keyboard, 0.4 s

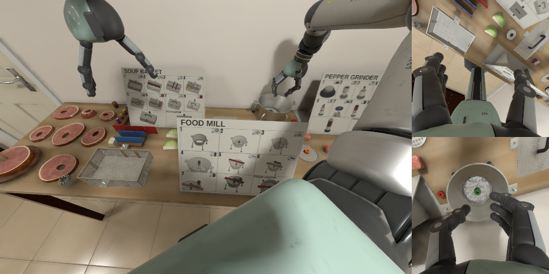R 367 373 596, -11 99 2, -97 -11 23, 37, tips 0 -28 145, 23 25 147, 0 26 147, -23 26 146. L -211 173 337, 0 100 0, 89 0 45, 126, tips 0 76 145, 23 -74 147, 0 -74 147, -23 -74 147. Base. Camera 568, 0 77 64, 100 0 0

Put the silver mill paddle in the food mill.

R> z47 thumb 0 -28 5 index 0 51 -2 middle 0 31 4 ring 0 47 0
